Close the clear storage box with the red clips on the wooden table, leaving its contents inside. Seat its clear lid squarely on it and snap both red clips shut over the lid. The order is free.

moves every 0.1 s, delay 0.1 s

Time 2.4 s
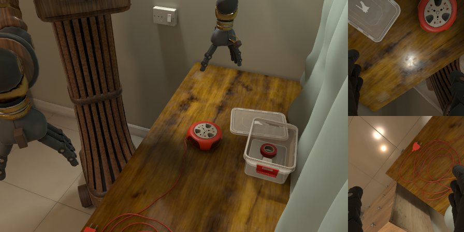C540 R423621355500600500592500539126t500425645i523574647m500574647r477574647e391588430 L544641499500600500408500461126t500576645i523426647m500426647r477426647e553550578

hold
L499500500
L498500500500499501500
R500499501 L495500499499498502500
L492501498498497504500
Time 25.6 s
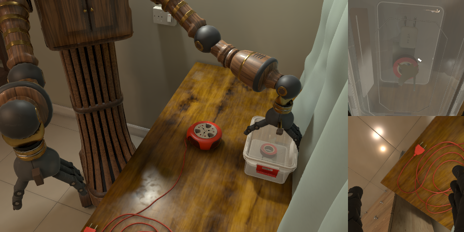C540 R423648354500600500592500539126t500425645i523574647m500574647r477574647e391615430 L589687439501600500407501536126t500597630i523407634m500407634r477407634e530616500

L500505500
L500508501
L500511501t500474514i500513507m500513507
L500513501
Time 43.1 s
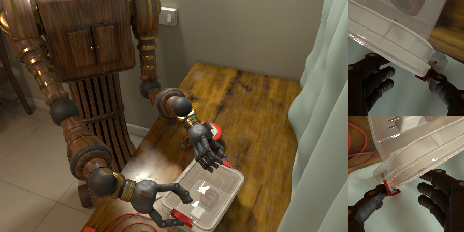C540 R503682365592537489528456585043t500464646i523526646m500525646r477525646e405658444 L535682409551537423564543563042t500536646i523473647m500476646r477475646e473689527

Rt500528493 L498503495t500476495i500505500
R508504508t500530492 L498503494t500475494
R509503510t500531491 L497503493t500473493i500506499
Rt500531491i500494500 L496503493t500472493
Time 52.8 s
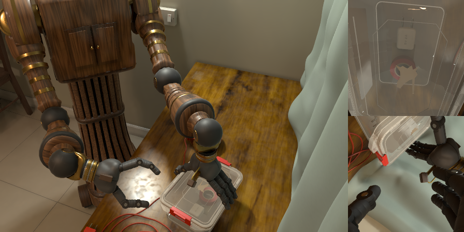C540 R480664371595531490529433568075t500453645i523546646m500546647r477546647e391671451 L522688388501600500418501557126t500597630i523404633m500404633r477404633e494642469

L518500514
L525500519500498500500
L531500523500497499500
L534500526500496500500
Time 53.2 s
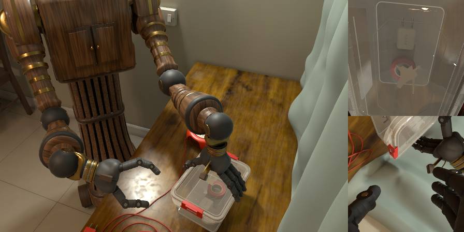C540 R480664371595531490529433568075t500453645i523546646m500546647r477546647e391671451 L532688396501600500416501554126t500597630i523405633m500404633r477404633e499647474

L536500528500496500500
L538500529500496500500
L538500529500496500500
L539500529500496500500
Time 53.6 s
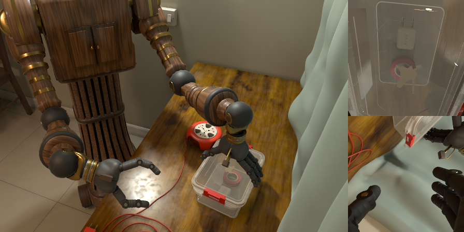C540 R480664371595531490529433568075t500453645i523546646m500546647r477546647e391671451 L549688409501600500413501549126t500597630i523405633m500404633r477404633e510652482

L540500530500496500500
L539500530500496500500
L538499529500496500500
L537499528500496499500
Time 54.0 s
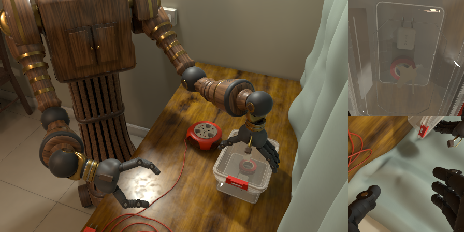C540 R481664371595531490529433568075t500453645i523546646m500546647r477546647e391671451 L566688422501600500410501543126t500597630i523405633m500404633r477404633e521652492

L536499528500496499500t500490506r500505503
L535499526500496500500
L532499524500496500500
L526499520
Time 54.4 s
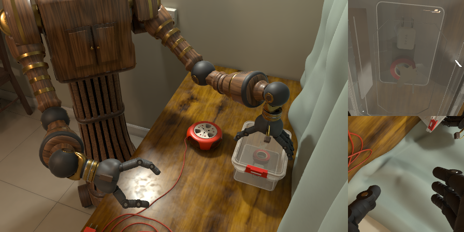C540 R481664371595531490529433568075t500453645i523546646m500546647r477546647e391671451 L582688434501600500407501537126t500596630i523405633m500404633r477404633e530650500

L520499516500498500500
L513499511
L508499506500499500500t500487508r500505504
L503499502
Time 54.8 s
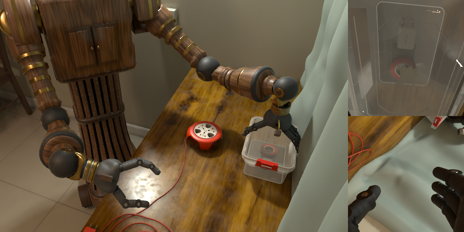C540 R481664371595531490529433568075t500453645i523546646m500546647r477546647e391671451 L588688439501600500407501535126t500596630i523405633m500404633r477404633e534649503

L501499501
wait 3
Lt500489507i500505503m500505503r500505503
Lt500497502i500500501m500500501r500500501
Lt500504497i500495497m500495497r500495497
Lt500506495i500494496m500494496r500494496
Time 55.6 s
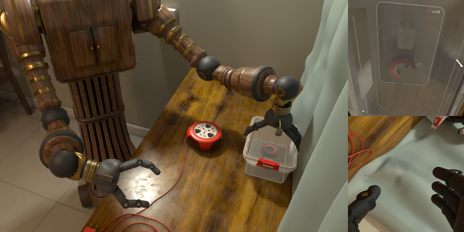C540 R481664371595531490529433568075t500453645i523546646m500546647r477546647e391671451 L589688439501600500406501535126t500596630i523402632m500402632r477402632e534649503

Lt500507494i500494496m500495496r500495496
Li500497498
Lt500502498m500499499r500499499
hold
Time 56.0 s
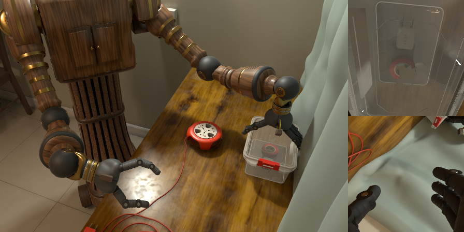C540 R481664371595531490529433568075t500453645i523546646m500546647r477546647e391671451 L589688439501600500406501535126t500603625i523397628m500399629r477397628e534648503

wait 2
L500497500
L500493500
L500487500
L499481501
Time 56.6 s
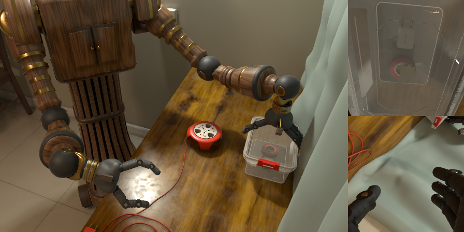C540 R481664371595531490529433568075t500453645i523546646m500546647r477546647e391671451 L589686439501600500406501535126t500602625i523398629m500399629r477398629e534647502

L495477502498500497500
L489475505495500493500
L483475508492499490500
L479478509490499488500
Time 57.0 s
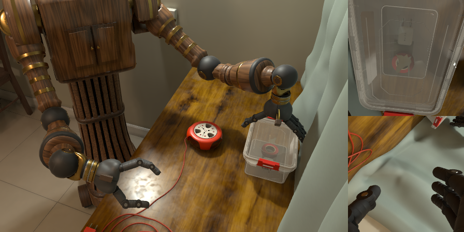C540 R481664371595531490529433568075t500453645i523546646m500546647r477546647e391671451 L586675440509599495407510535126t500602625i523398629m500399629r477398629e535653509

L478480509490500487500
L475479509489500486500
L473477511487500484500
L476480509489500486500
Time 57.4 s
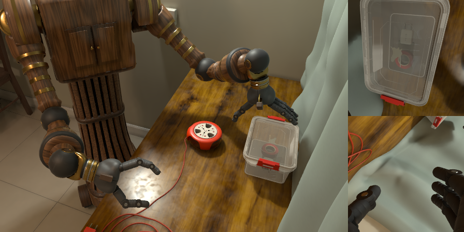C540 R481664371595531490529433568075t500453645i523546646m500546647r477546647e391671451 L575666444530593478412536530126t500602625i523398629m500399629r477398629e533662525

L483485507492500491500
L491492503496500495500
hold
hold
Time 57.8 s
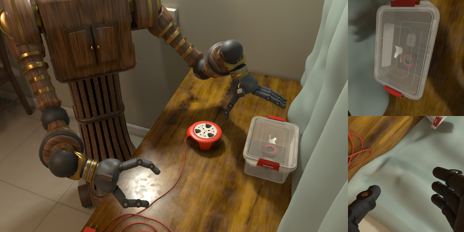C540 R480664371595531490529433568075t500453645i523546646m500546647r477546647e391671451 L569660446542585469417550526126t500602625i523398629m500399629r477398629e532665530

hold
L499499500
hold
hold
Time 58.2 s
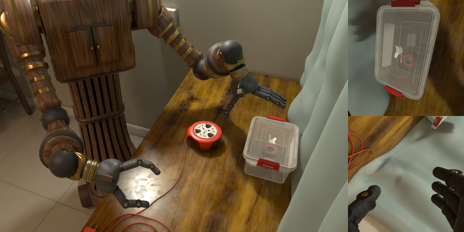C540 R480664371595531490529433568075t500453645i523546646m500546647r477546647e391671451 L569660446542585470417550526126t500602625i523398629m500399629r477398629e532664529

hold
hold
hold
hold
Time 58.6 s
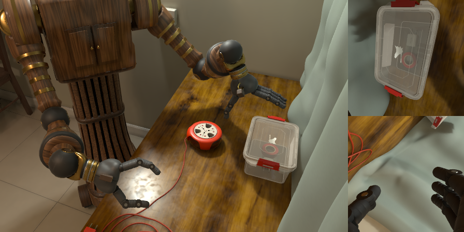C540 R481664371595531490529433568075t500453645i523546646m500546647r477546647e391671451 L569660446542585470417550526126t500602625i523398629m500399629r477398629e532664529

hold
hold
hold
hold
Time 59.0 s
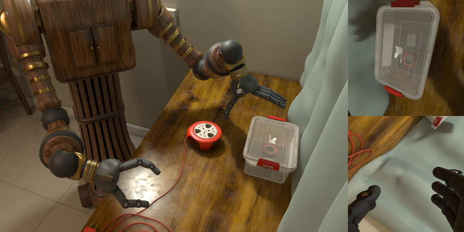C540 R481664371595531490529433568075t500453645i523546646m500546647r477546647e391671451 L569660446542585470417550526126t500602625i523398629m500399629r477398629e532664529

done
